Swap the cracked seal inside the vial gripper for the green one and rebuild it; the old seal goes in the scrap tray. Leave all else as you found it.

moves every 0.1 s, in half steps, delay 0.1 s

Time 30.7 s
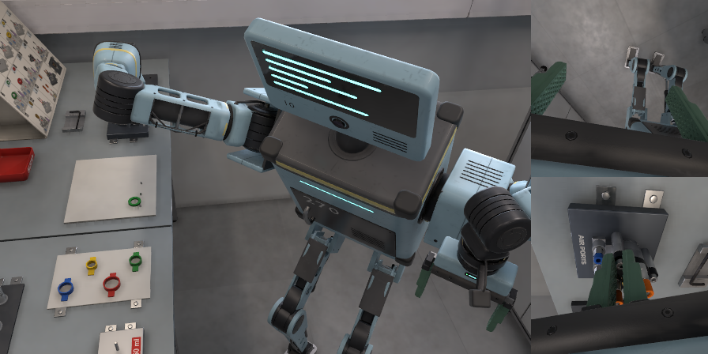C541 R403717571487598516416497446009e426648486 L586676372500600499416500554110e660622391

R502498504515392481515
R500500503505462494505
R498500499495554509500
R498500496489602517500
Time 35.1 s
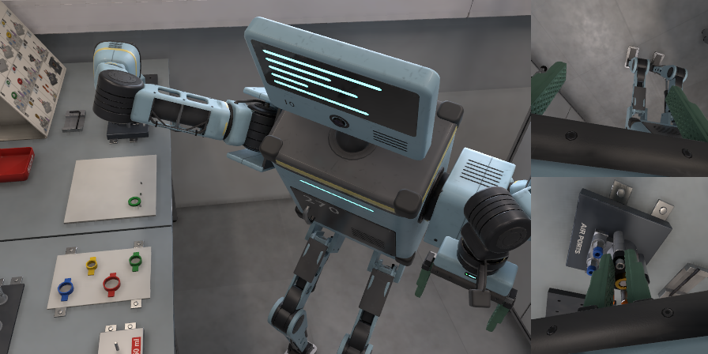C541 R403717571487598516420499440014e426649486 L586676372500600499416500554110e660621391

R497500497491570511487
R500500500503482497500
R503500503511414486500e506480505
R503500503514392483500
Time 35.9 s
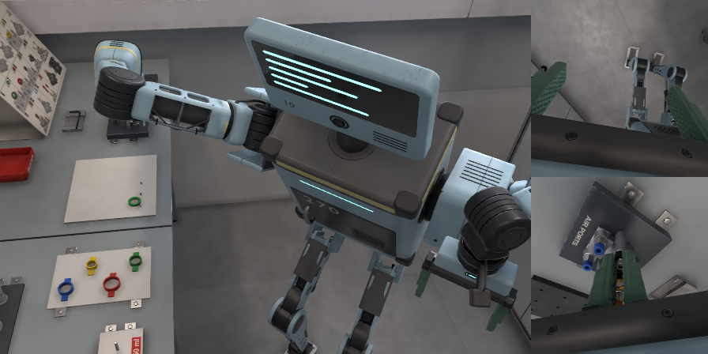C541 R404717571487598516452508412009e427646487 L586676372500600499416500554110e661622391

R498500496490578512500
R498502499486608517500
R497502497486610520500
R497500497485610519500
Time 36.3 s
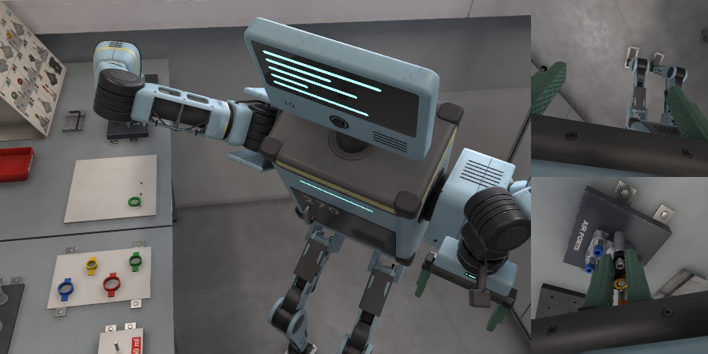C541 R404717571487598516425501433014e426648486 L586676372500600499416500554110e660622391

R497498497487596515486
R500500500497520503500
R502500501509436489500
R503500503514396483500e506476508
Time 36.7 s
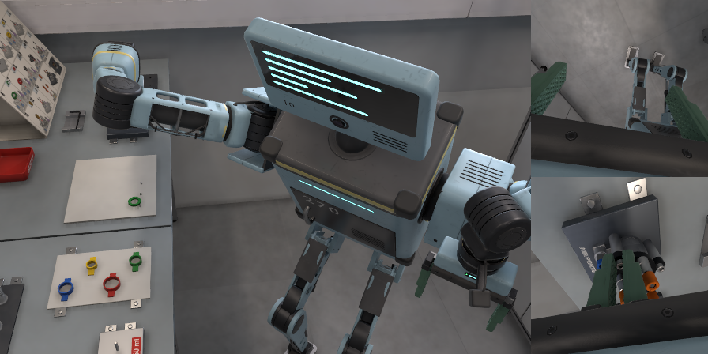C541 R403717570487598516402490482009e425651485 L586676372500600499416500554110e660622391

R503500503515390481500
R502500504515388481500
R502498504515392481515
R500500503506458492505
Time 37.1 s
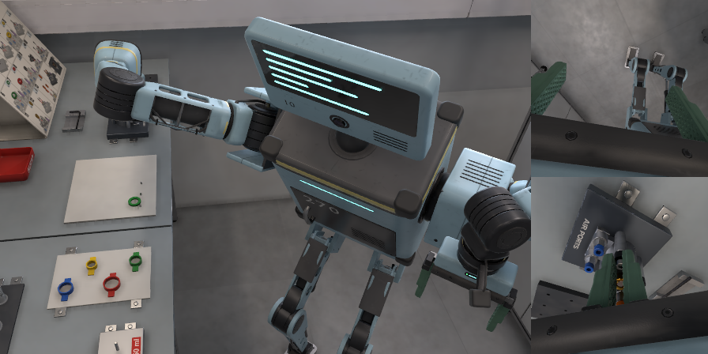C541 R404717571487598516445506417009e426647487 L586676372500600499416500554110e660621391

R498500499494546508500
R497502497487594515500
R497502497486604517500
R497500497486606517500
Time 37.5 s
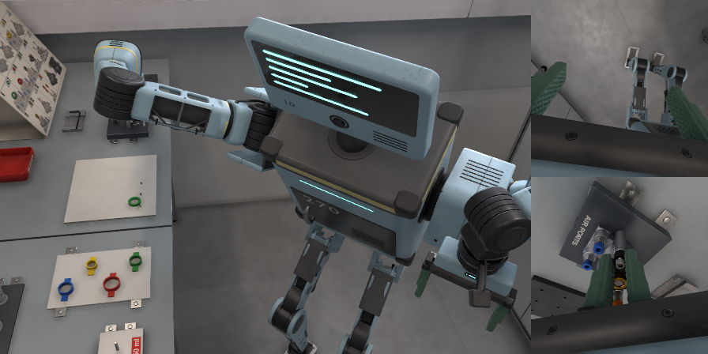C541 R404717571487598516435504424014e426648487 L586676372500600499416500554110e660621391

R497500497486602517500
R498500499493570512500
R500500500496528505500
hold
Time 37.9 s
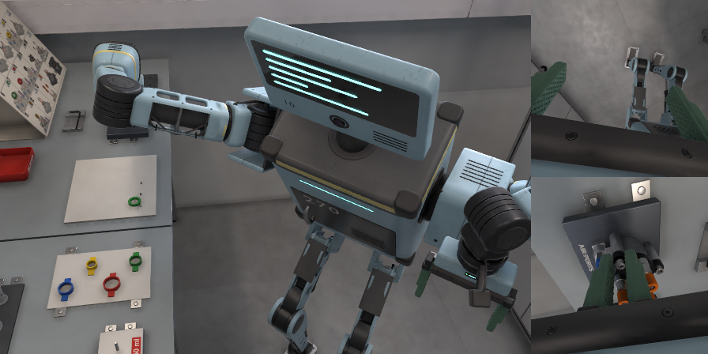C541 R403717571487598517402490483014e425651485 L586676372500600499416500554110e660621391

R500500500500500500500
hold
R498500499500496500486
R500500500505464494500
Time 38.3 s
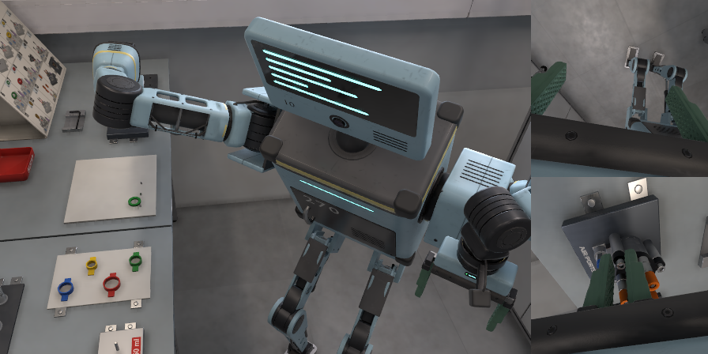C541 R403717570487598516402489486014e425651485 L586676372500600499416500554110e661621391

R503500503510424488500
R503500503514402483500
R502500504515396481500e506478508
R502498504514396483500
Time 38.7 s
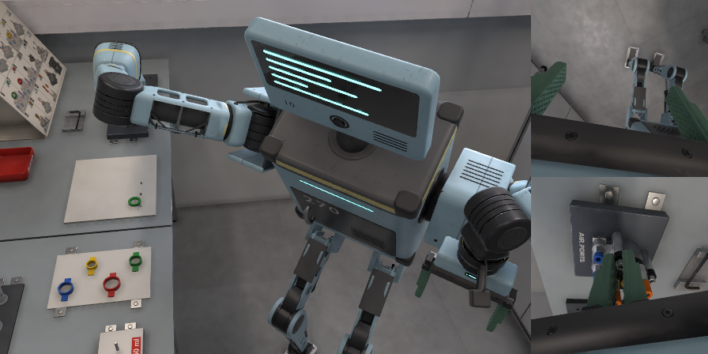C541 R404717571487598516419499442009e425649486 L586676372500600499416500554110e661621391

R502498504513402485514
R500498503504470495505
R498500499494556508500
R498502499489604517500
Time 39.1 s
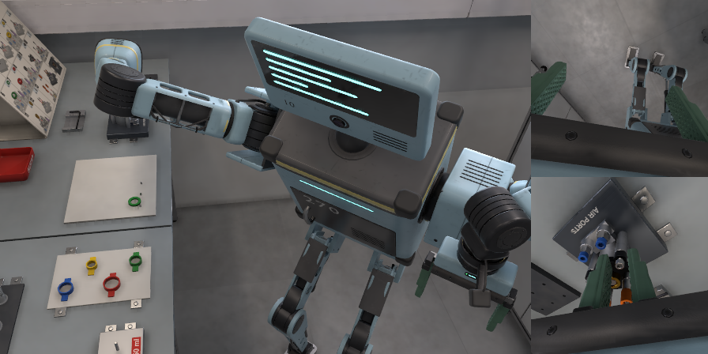C541 R404717571487598515463510408018e427646488 L586676372500600499416500554110e661621391

R495502496486614520500
R495500496483614520500
R497500497485610519486
R500500500494546508500
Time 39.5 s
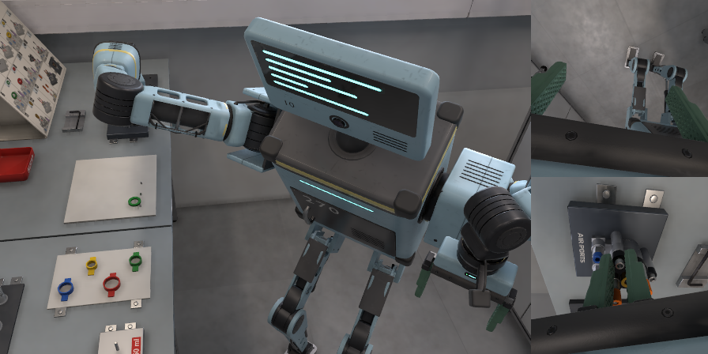C541 R403717571487598516407494463014e425650486 L586676372500600499416500554110e660621391

R502500501506456492500
R504500501513404485500
R503500503515390481500
R503500503515388481500e507476511
